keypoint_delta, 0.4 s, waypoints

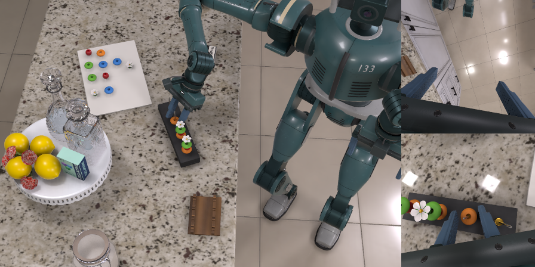R -74 1472 1062, -38 87 -32, -65 0 76, 37. L 410 1173 726, 0 100 0, 84 0 -54, 110. Base. Camera 1526, 0 83 56, 100 0 0

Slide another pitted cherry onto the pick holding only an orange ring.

R501465503
